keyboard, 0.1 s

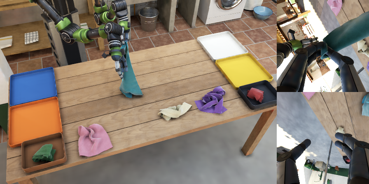R -90 978 1027, 26 91 -32, 16 29 94, 59, tips 0 -39 145, 12 38 146, -12 37 147. L -98 961 1268, -5 41 -91, 51 80 33, 0, tips 0 8 146, 12 -4 148, -12 -6 148. Base. Camera 1393, 0 74 67, 100 0 0

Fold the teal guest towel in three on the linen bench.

R> s1 x1 L> f1 j1
